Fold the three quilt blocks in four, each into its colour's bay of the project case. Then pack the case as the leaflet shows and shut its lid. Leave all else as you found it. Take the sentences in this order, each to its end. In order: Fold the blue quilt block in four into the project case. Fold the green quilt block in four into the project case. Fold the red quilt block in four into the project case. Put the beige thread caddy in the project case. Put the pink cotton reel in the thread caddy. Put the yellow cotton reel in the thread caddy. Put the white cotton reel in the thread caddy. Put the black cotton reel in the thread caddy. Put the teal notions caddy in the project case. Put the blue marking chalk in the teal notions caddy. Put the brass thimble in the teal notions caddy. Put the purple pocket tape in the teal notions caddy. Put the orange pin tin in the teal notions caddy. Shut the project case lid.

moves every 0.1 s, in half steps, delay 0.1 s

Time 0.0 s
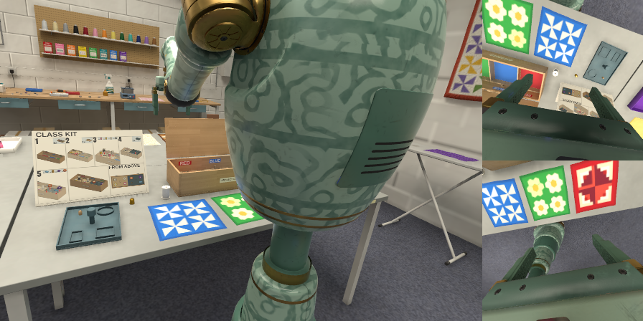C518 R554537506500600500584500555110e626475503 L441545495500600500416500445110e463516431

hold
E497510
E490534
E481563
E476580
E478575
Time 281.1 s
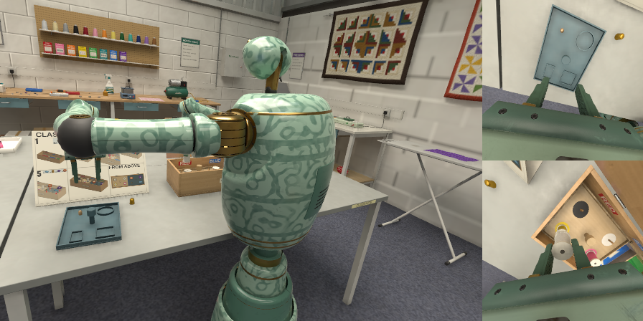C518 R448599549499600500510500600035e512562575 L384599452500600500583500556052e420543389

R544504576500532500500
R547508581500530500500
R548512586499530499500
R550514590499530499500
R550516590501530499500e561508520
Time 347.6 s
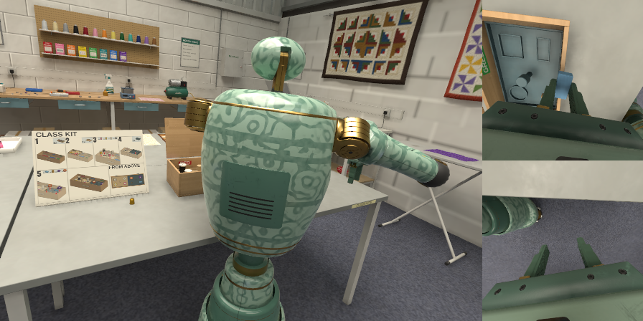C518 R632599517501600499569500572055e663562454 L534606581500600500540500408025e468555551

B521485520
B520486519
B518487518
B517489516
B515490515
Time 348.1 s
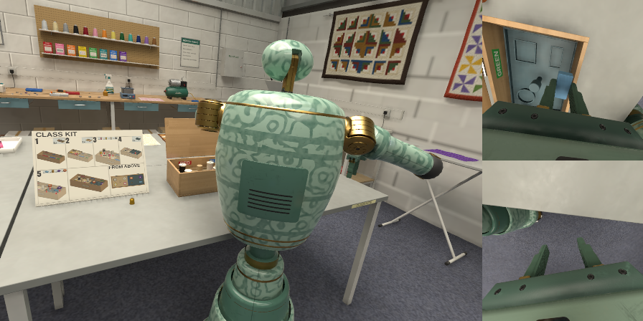C518 R637600533501600499564500577055e672562473 L534606590500600500547500412025e470555555

B513491513
B512492511
B510493509
B508494508
B506495506
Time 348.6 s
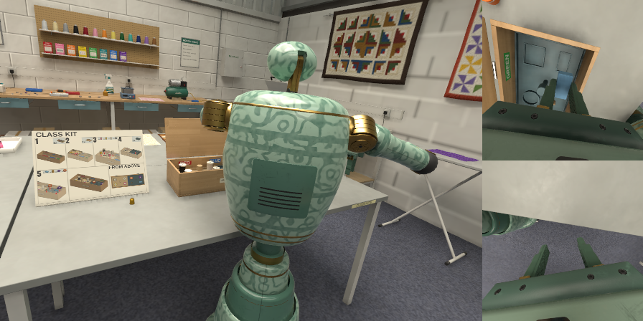C518 R639600544501600500560500580055e677562485 L533606596500600500551500414025e472555558

B504497504
B503499503
hold
hold
hold
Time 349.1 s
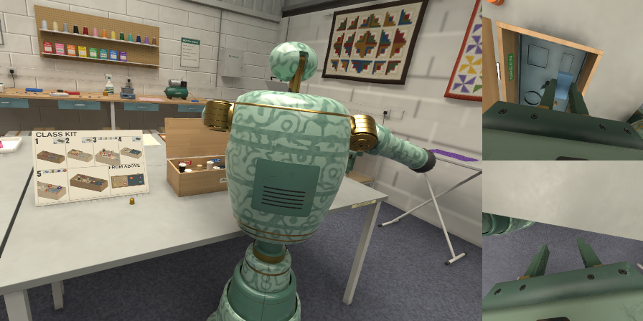C518 R639599547501600500559500581055e678562490 L533606598500600500552500415025e472555559

hold
hold
hold
L506510500
L515526501500502500500
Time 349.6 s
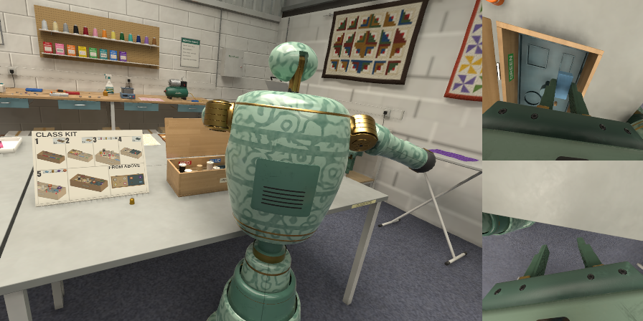C518 R639599547501600500559500581055e678562489 L533606598500600500552500415025e472555559

L519544500
L519554500502502501500
L513562500e515526495
L506562500e508524495
L503552499501500498500e505524493
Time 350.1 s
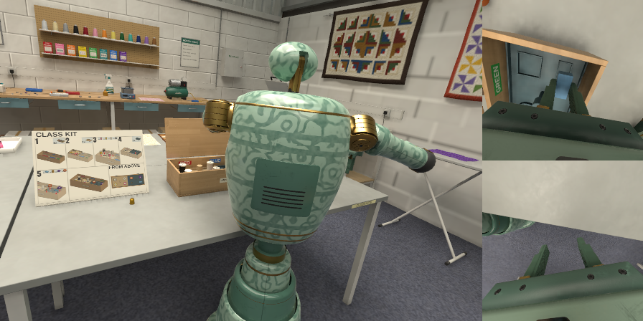C518 R639599547501600500559500581055e678562489 L537618598499600500551500414025e477561559

L501538498
L501520498
hold
hold
hold
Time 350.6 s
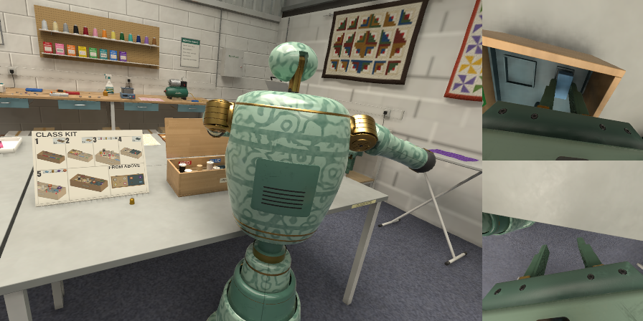C518 R639599547501600500559500581055e678562489 L537627598500600500551500414025e478565558

hold
L500502500
L500506500
L500510500
L498508499
L498506499
L498506499
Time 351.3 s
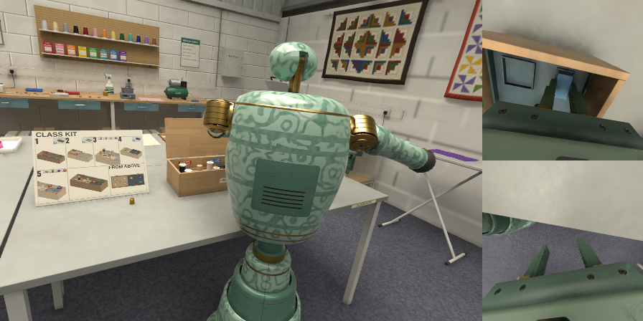C518 R639599547501600500559500581055e678562489 L537629598500600500551500414025e478566557

L500506500
L500504500
L501504498
L501506498
L500500500
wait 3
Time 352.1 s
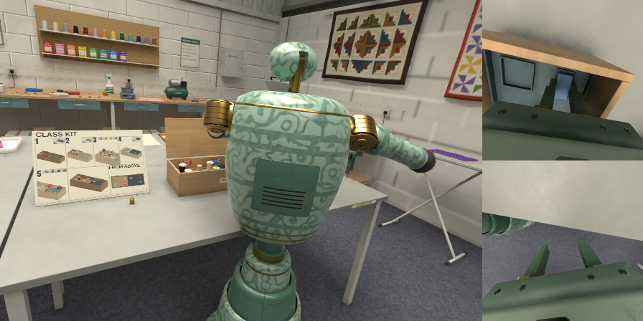C518 R639599547501600500559500581055e678562489 L537630598500600500551500414025e478567557

hold
hold
L501500498500500500515
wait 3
L500490500
L500468500
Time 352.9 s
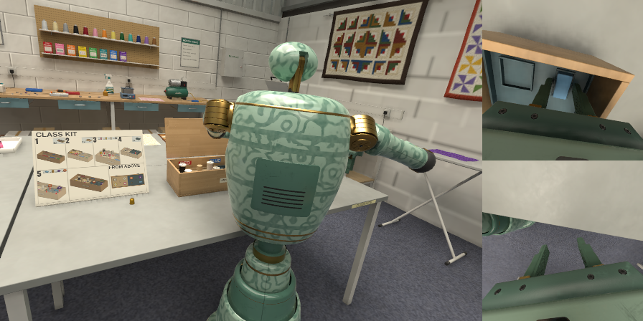C518 R639599547501600500559500581055e678562489 L537630598500600500551500414040e478567557

L500446500
L499438497
L499436497
L498436499
L500444500
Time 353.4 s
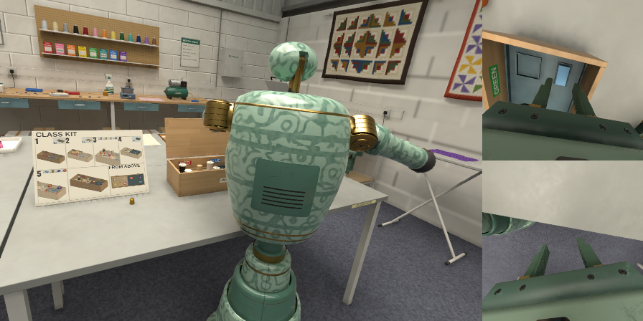C518 R639599547501600500559500581055e678562489 L537616598500600500551500414040e476559559

L500468500
hold
hold
hold
L481494489
L459490477500500500504
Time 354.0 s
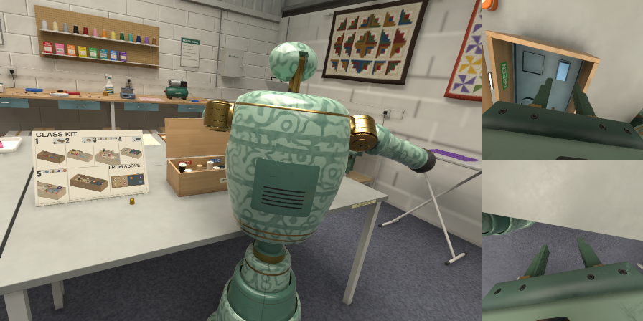C518 R639599547501600500559500581055e678562489 L537610598500600500551500414040e476555560

L434486464
L419482454
L412484449e405500468
L412488449e410502461
L413496447
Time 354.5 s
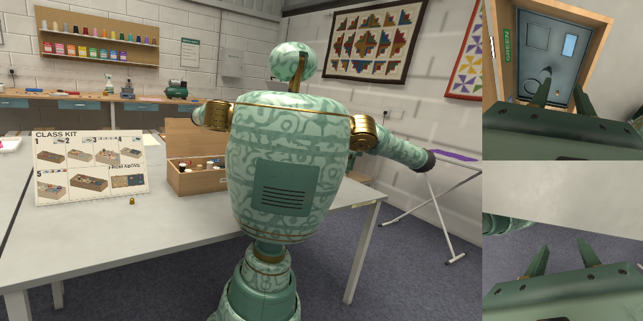C518 R639599547501600500559500581055e678562489 L520606589500600501551501414044e456554555

L411498447497500501503
L409500446
L411500447497500501496
L411502447
L410500444
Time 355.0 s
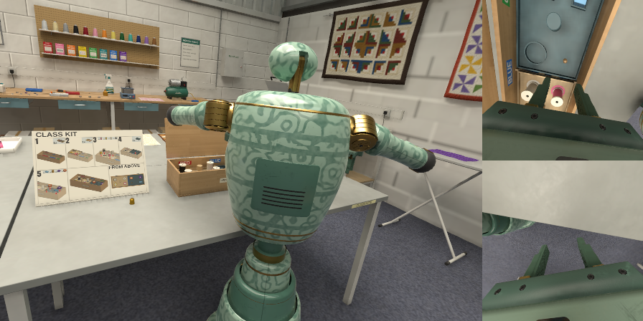C518 R639599547501600500559500581055e678562489 L497606575500600500551500414042e433553541

L410500444500500500500
L410502444
L410504444
L411502447
L411502445
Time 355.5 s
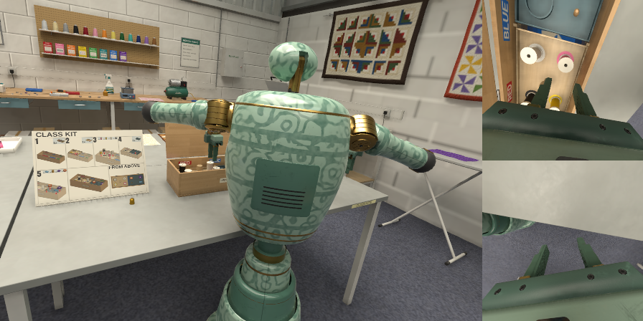C518 R639599547501600500559500581055e678562489 L473606561500600501551500414042e415548517

L412502443
L414502444
L414500444
L415502442
L415506440
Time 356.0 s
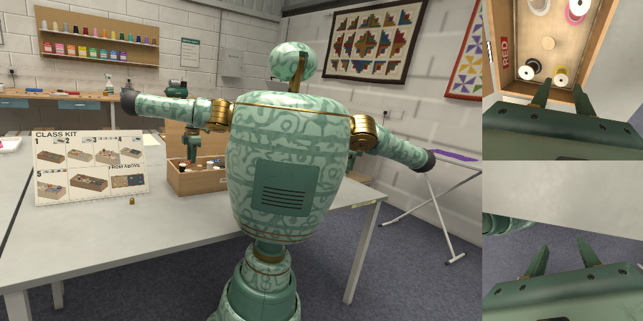C518 R639599547501600500559500581055e678562489 L449607546500600500551500414042e407536489

L418510439e511464410
L421514436e516468414
L423518432e521470423
L425522431e523472430
L428524434e523478442
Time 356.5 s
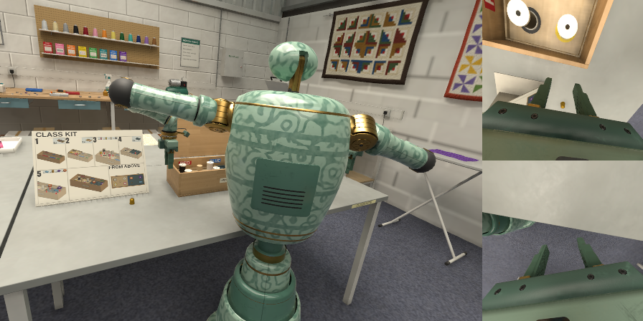C518 R639599547501600500559500581055e678562489 L428610529500600500551500414042e410526465

L429528436e521486452
L433538438e515494463
L437546439e509502474
L439556440e506508483
L444560444e502516490
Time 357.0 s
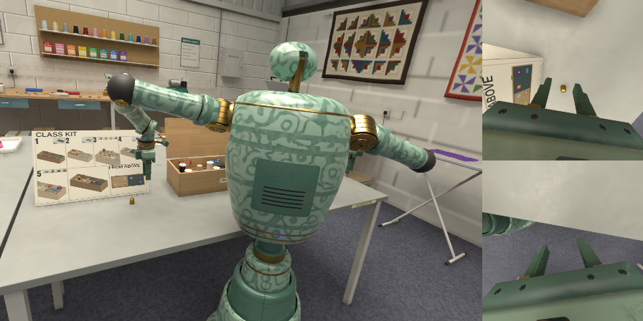C518 R639599547501600500559500581055e678562489 L409620512500600500551500414042e415523453

L457554455e499518496
L472540466e499514497
L485522482
hold
hold
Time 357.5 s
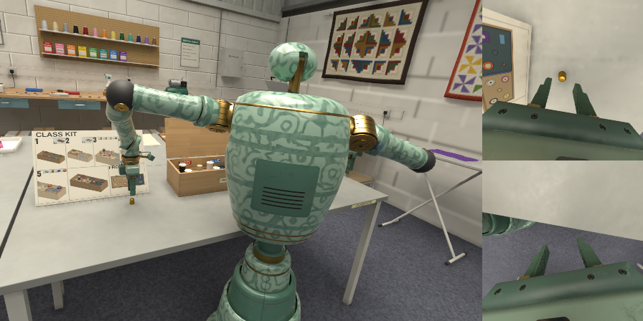C518 R639599547501600500559500581055e678562490 L399632501500600500551500414042e415527451

hold
hold
L498514499500500500503
L498528499500500500496
L499534502
L499534502500500500497
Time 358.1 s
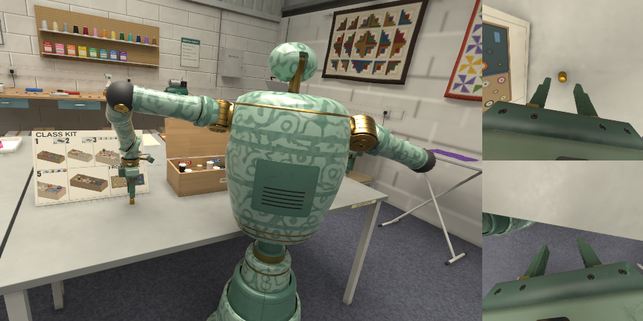C518 R639599547501600500559500581055e678562490 L399635501500600500551500414039e414528453

L499534502
L500530500
L500518500
hold
hold
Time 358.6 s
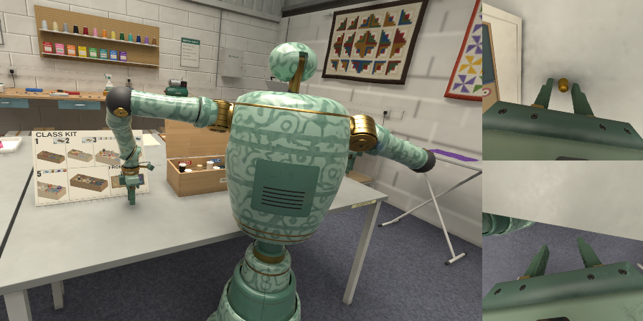C518 R639599547501600500559500581055e678562490 L399643502500600500551500414036e412532457

hold
L498500499500498500481
hold
hold
L502498501500500500496
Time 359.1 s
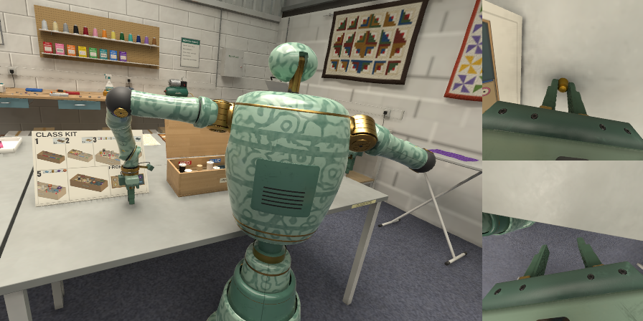C518 R639599547501600500559500581055e678562490 L399643502500600500551500414019e412532457

Le502504494
L501500498
hold
hold
hold
L499478502499502502500
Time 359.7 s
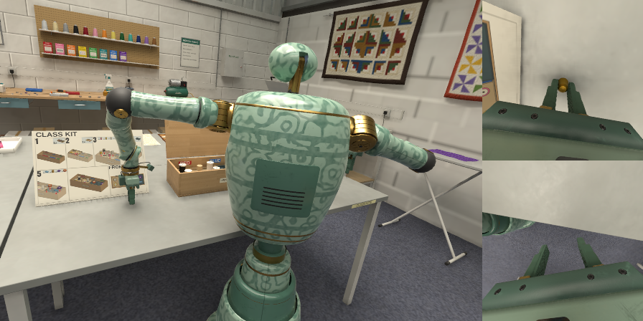C518 R639599547501600500559500581055e678562490 L399643502500600500551500414019e412533457

L499456502
L506436502
L512424509e517464470
L527420527e514468478
L542424543
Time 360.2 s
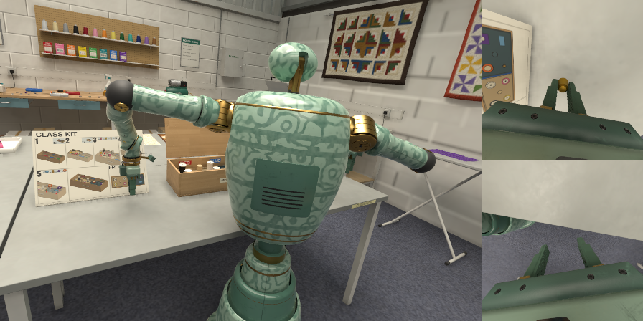C518 R639599547501600500559500581055e678562490 L400631503499600500551500414019e415526452

L555434554
L562442558
L563452561501502498500
L561458560
L563464561e482514538
